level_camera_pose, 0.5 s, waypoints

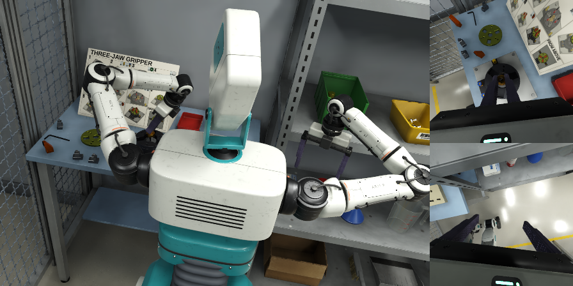R 448 787 997, 0 100 0, 88 0 -47, 128. L -148 847 1242, -43 88 18, 38 0 93, 19. Base. Camera 969, 7 58 81, 99 -12 0
R612697499500600500588500453128 L463712560457588518538500593019 B500500500

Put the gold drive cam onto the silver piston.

L462714560457588518538500593000
